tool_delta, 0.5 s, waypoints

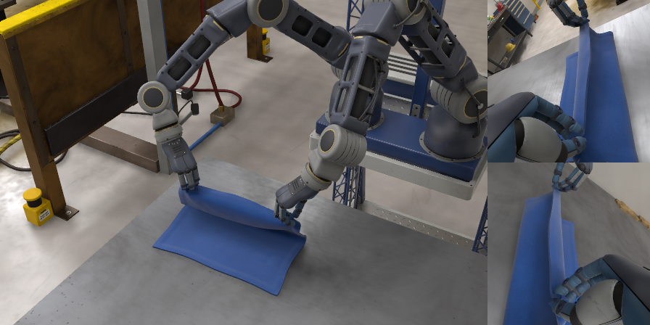R -145 861 1093, 8 99 15, 43 10 -90, 2, tips 12 34 103, 17 48 105, 4 50 105, -10 45 102. L 85 861 970, 8 98 15, 98 -11 17, 2, tips 12 -34 103, 17 -48 105, 4 -50 105, -10 -45 102. Camera 1779, -1 60 80, 100 2 0

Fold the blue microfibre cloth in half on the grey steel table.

R429555545507506530498t502506498i500494498m500498499r500500500 L426447545494506470498t502494498i500505498m500502499r500500500
